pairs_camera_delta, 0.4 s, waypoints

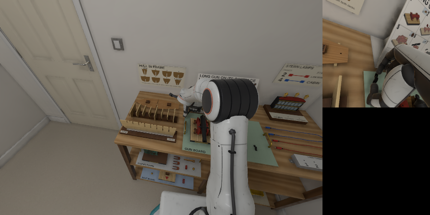R 207 44 985, -1 72 70, 65 -53 55, 17, tips 24 40 154, 24 92 156, 9 64 89, -14 60 80, -31 59 73. Base. Camera 1538, 0 -72 -70

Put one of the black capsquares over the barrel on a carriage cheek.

position x=+3 y=-29 z=-55 rotation rx=+0.2 ry=+16.2 rz=+15.8 grip=-15 thumb thumb_x=+1 thumb_y=+6 thumb_z=-2 index index_x=+1 index_y=-6 index_z=-2 middle middle_x=+0 middle_y=+0 middle_z=+0 ring ring_x=+0 ring_y=+0 ring_z=+0 little little_x=+1 little_y=+0 little_z=+0 | base forward=+0 left=+0 turn_left=+0.0
